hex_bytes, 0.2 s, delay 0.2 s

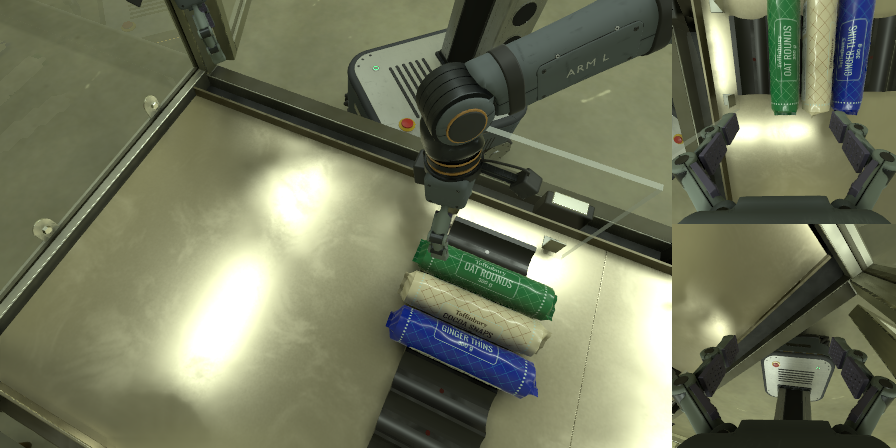R -245 531 643, 14 99 -6, -33 11 94, 106. L 168 532 251, 22 97 -14, -43 -3 -90, 106. Camera 698, -1 90 43, 100 1 0

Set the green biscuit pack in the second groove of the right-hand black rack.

done
